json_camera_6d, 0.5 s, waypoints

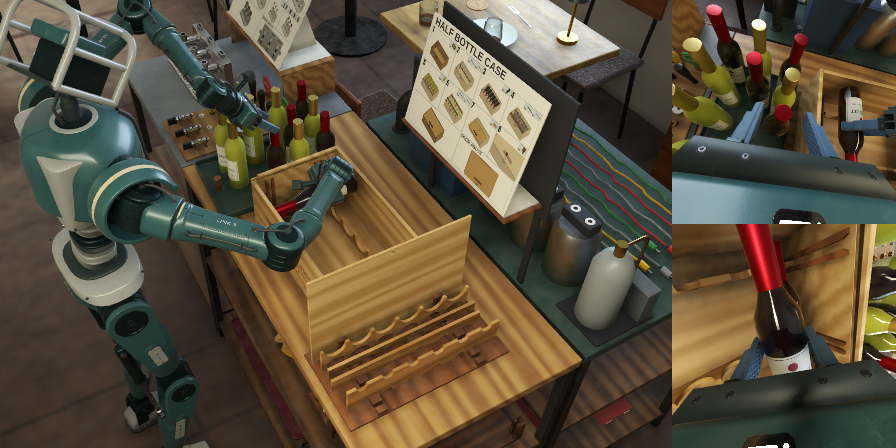R -52 -75 1956, -27 25 93, -41 -90 12, 57. L -181 -274 1973, 62 25 74, 48 63 -61, 55. Base. Camera 1483, 0 -70 -72
{"right": {"position": [-0.052, -0.075, 1.956], "rotation": [-0.869, 0.352, -0.347, -0.413, -0.903, 0.118], "gripper": 0.057}, "left": {"position": [-0.181, -0.274, 1.973], "rotation": [0.619, -0.737, -0.273, 0.481, 0.630, -0.610], "gripper": 0.055}, "base": [0.000, 0.000, 0.000]}

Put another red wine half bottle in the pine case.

{"right": {"position": [-0.051, -0.023, 2.009], "rotation": [-0.870, 0.356, -0.341, -0.414, -0.903, 0.116], "gripper": 0.047}, "left": {"position": [-0.174, -0.257, 1.995], "rotation": [0.619, -0.737, -0.274, 0.480, 0.630, -0.610], "gripper": 0.055}, "base": [0.000, 0.000, 0.000]}
